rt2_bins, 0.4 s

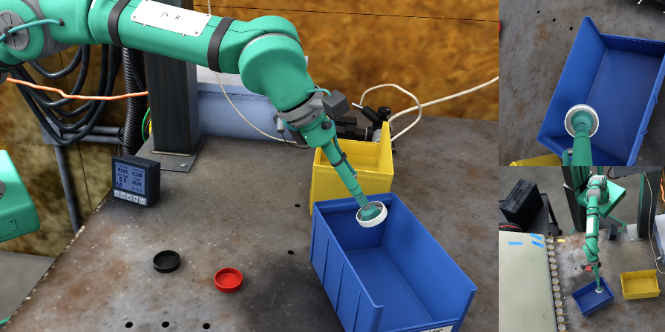R 593 -689 1030, 43 -37 -82, -90 -17 -39, 0. Camera 90 -1052 1473, 50 70 -51, 82 -58 1

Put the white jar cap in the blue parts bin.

0 138 122 70 134 132 130 255
